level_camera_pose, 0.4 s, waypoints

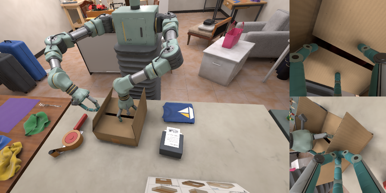R -310 556 476, 62 77 -16, -74 64 19, 0, tips 0 -4 146, 5 4 147, -5 4 146. L -149 652 499, 0 100 0, -69 0 -72, 110, tips 0 63 147, 55 -32 147, -54 -32 147. Base. Camera 1561, -5 71 70, 100 7 0
R422639369562577484426564519000t500500500i500500500m500500500 L463663375500600500431500428110t500500500i500500500m500500500 B500500500

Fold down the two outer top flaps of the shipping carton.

R428643367562577484426564519040t500527480i468480469m531481470 L463664375500600500431500428112m498500500
